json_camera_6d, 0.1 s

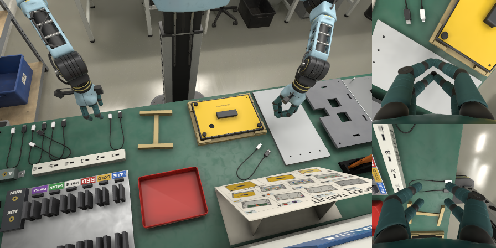R -331 -51 817, -5 50 86, -21 -85 48, 42, tips 19 -30 131, 19 29 131, -19 29 131, -19 -29 131. L 382 -48 912, -20 62 76, -67 -65 36, 0, tips 19 3 130, 19 -6 131, -19 -8 131, -19 7 131. Base. Camera 1631, 5 -51 -86
{"right": {"position": [-0.331, -0.051, 0.817], "rotation": [-0.977, 0.159, -0.144, -0.209, -0.850, 0.483], "gripper": 0.042, "thumb": [0.019, -0.030, 0.131], "index": [0.019, 0.029, 0.131], "middle": [-0.019, 0.029, 0.131], "ring": [-0.019, -0.029, 0.131]}, "left": {"position": [0.382, -0.048, 0.912], "rotation": [-0.712, 0.437, -0.549, -0.672, -0.650, 0.355], "gripper": 0.000, "thumb": [0.019, 0.003, 0.130], "index": [0.019, -0.006, 0.131], "middle": [-0.019, -0.008, 0.131], "ring": [-0.019, 0.007, 0.131]}, "base": [0.000, 0.000, 0.000]}

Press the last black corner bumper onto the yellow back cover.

{"right": {"position": [-0.331, -0.049, 0.816], "rotation": [-0.977, 0.159, -0.144, -0.209, -0.851, 0.482], "gripper": 0.043, "thumb": [0.019, -0.029, 0.131], "index": [0.019, 0.029, 0.131], "middle": [-0.019, 0.029, 0.131], "ring": [-0.019, -0.029, 0.131]}, "left": {"position": [0.382, -0.046, 0.912], "rotation": [-0.712, 0.437, -0.549, -0.673, -0.649, 0.355], "gripper": 0.000, "thumb": [0.019, -0.026, 0.109], "index": [0.019, 0.036, 0.093], "middle": [-0.019, 0.035, 0.094], "ring": [-0.019, -0.036, 0.093]}, "base": [-0.045, -0.033, 0.000]}
